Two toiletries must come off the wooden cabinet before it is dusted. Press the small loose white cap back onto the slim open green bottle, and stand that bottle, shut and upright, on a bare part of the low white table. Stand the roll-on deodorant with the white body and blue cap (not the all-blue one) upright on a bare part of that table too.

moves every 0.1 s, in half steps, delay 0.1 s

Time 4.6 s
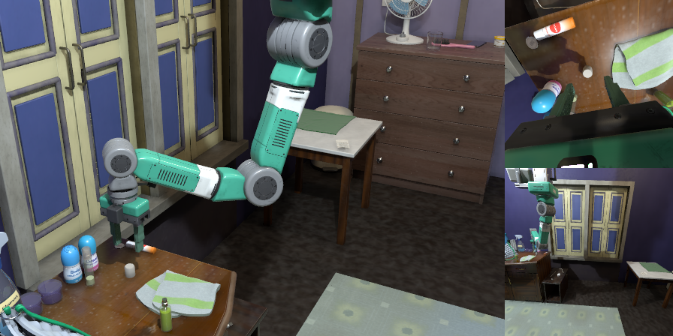C525 R426687534500600500589500455055e504656559

hold
hold
hold
R500508500
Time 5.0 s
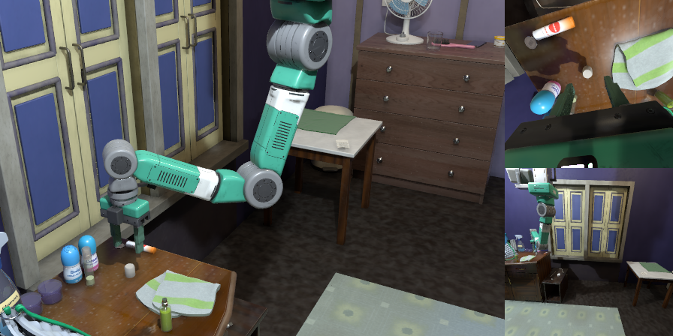C525 R426688534500600500589500455055e504657559

R500518500
R498532501
R498542501
R498550501
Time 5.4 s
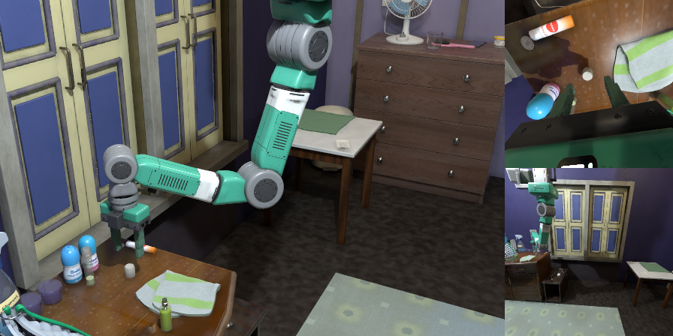C525 R426692534500600500589500455055e505657560

R497556500
R498554501
R498550501
R498538501
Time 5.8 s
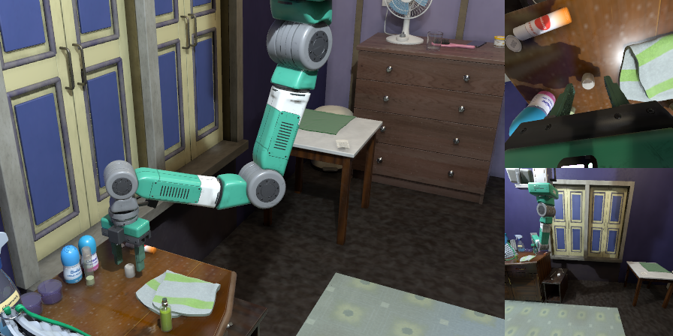C525 R426702534500600500589500455055e506658561

R500528500
R497514500
R500506500
hold
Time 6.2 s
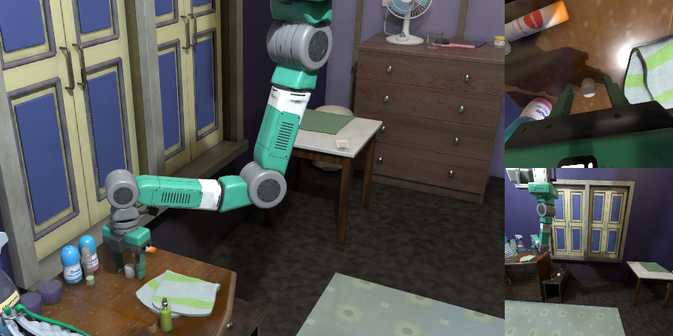C525 R425707534500600500589500455055e507658562

hold
R500500500500500500460
R500500500500500500460
R500500500500500500460
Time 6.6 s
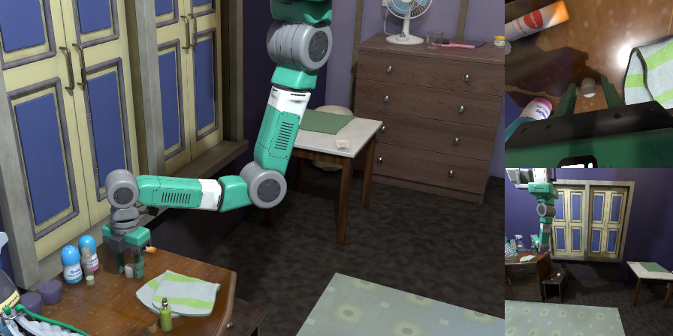C525 R425707534500600500589500455034e507658562

R500500500500500500476
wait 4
R500494500
R500488500
R500476500
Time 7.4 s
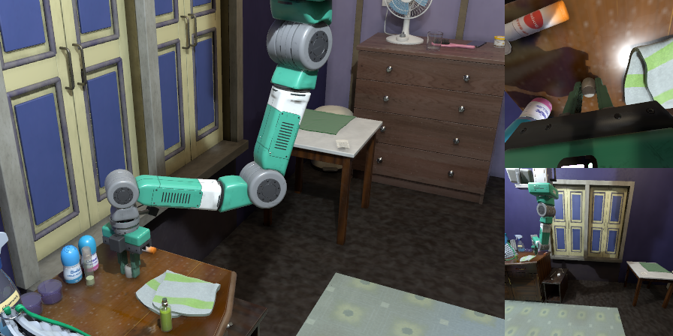C525 R425706534500600500589500455024e507658562

R502464499
R502450499
R502442496
R506434488
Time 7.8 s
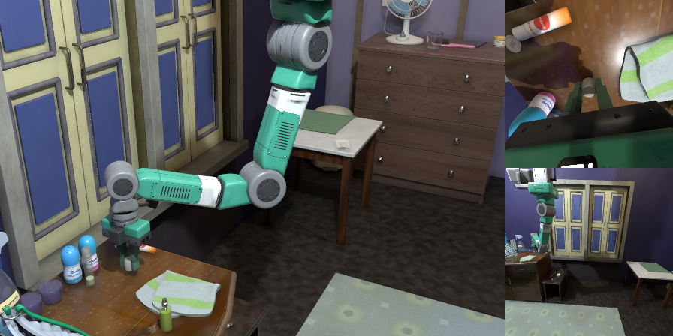C525 R426700534500600500589500455024e506658562

R513432477
R518444468e506492455
R519460463e523486422
R524476456e535480408
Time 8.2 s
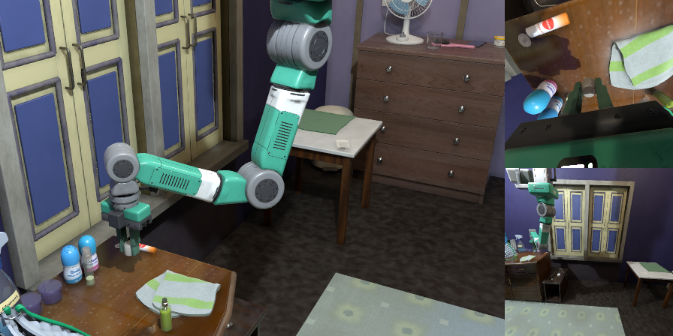C525 R427688531499600500589501455024e505657558

R534482446e541480416
R544482436e544480429
R551482423e543482441
R552482417e539482452
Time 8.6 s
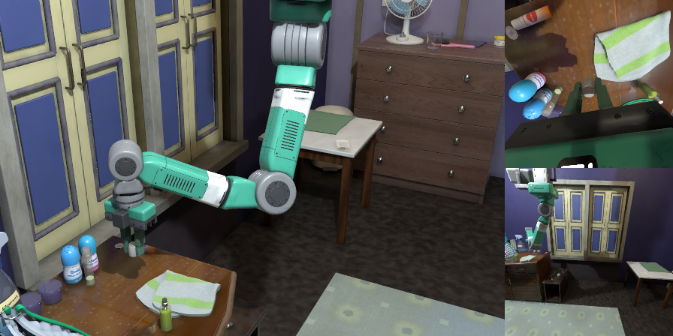C525 R433683521500600499589500455024e512654542

R549484419e534484459
R547484421e533482457
R544484423e531482461
R542484430
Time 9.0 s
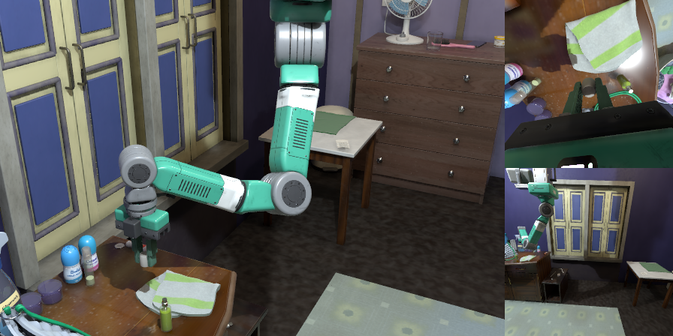C525 R443680505500600500589500455024e519650534

R538484435
R535486440
R531488446
R524490456
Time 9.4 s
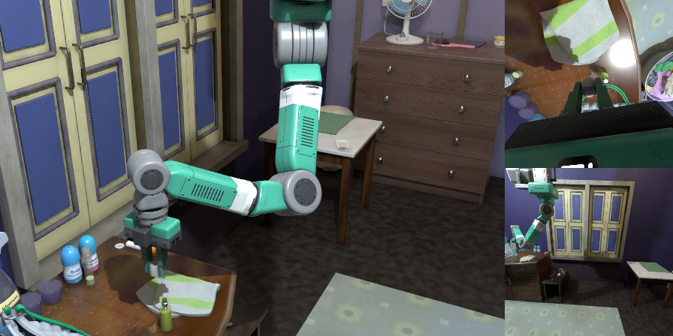C525 R450677493500600500589500455024e524647528

R518494468
R513496477
R507496487
R504498495
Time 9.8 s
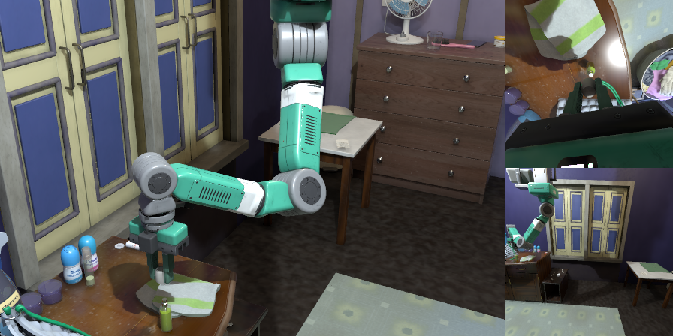C525 R454676486500600500589500455024e525646526

hold
hold
hold
R500506500
R500514500
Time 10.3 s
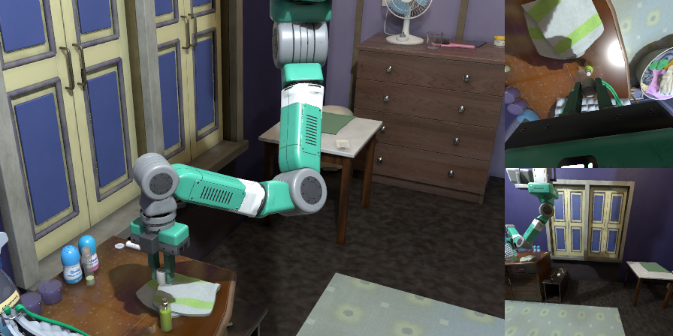C525 R455675485500600500589500455024e526646526

R500526500
R500534500
R500540500
R502538499
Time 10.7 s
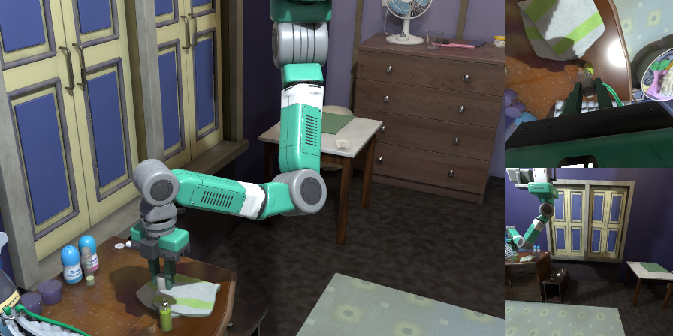C525 R455680485500600500589500455024e526647527

R502532499
R500522500
R500512500
hold
